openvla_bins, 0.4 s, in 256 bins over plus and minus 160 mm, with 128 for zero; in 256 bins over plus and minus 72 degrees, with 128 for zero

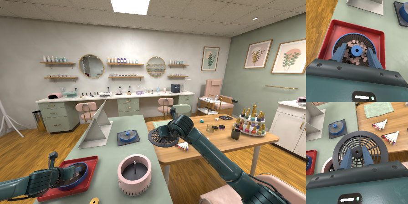R 58 168 550, -23 40 89, 96 -7 28, 30. L -432 364 542, -16 42 90, 98 -7 20, 60. Base. Head -1 16. Camera 552, 0 -96 -28

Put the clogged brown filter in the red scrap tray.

128 128 128 128 128 128 0 121 90 108 128 125 127 140 128 128 128 128 128
